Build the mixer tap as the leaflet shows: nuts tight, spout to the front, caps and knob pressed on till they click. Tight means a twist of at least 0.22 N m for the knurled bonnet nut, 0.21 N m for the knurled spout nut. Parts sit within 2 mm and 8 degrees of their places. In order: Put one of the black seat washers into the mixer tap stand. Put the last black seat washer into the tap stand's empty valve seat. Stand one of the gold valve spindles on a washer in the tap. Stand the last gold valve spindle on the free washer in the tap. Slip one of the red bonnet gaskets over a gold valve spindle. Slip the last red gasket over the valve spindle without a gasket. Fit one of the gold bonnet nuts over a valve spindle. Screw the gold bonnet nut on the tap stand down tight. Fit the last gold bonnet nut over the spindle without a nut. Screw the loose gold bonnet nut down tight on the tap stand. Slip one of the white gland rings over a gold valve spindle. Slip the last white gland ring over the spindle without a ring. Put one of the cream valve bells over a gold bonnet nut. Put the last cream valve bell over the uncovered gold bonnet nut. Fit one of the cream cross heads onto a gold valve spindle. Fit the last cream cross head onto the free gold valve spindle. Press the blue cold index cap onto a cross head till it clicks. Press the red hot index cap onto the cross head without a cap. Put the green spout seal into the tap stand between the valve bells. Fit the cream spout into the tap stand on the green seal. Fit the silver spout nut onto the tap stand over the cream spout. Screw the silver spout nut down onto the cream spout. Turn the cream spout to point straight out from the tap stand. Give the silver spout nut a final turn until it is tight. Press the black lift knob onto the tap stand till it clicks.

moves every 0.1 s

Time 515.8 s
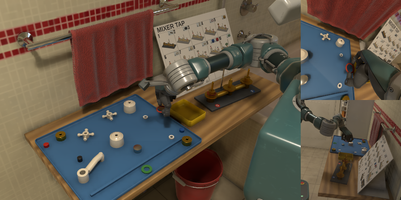C535 R513651451499600500475499597018t517524606i517569608m506545564r490542558l479541552e589603467

R541492522500502499500
R540491523500502499500
R540490523500502500500
R540489523500502500500
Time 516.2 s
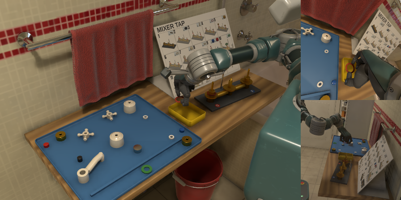C535 R529647461500600500477500597018t517524606i517569608m506545564r490542558l479541552e611598465

R540488522500502500500
R540487521500502500500
R540488521500502500500
R540489522500502500500
